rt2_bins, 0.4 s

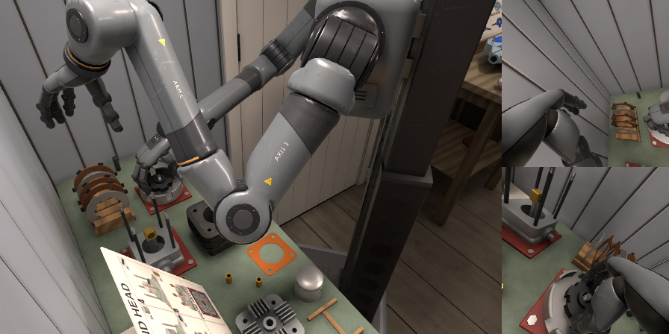R 509 140 51, 0 0 -100, 67 74 0, 54, tips 17 11 124, 27 82 125, 6 81 124, -14 43 56. L 505 313 366, 0 0 -100, -99 11 0, 96, tips 17 13 122, 29 -106 123, 6 -107 125, -18 -107 121. Base. Camera 69 783 743, 20 -72 -66, -97 -25 -2

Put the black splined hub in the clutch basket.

0 129 129 122 128 128 128 152 128 128 128 128 128 128 128 128 128 128 128 128 128 128 128 128 128 128 0 128 128 128 128 128 128 128 128 128 128 128 128 128 128 128
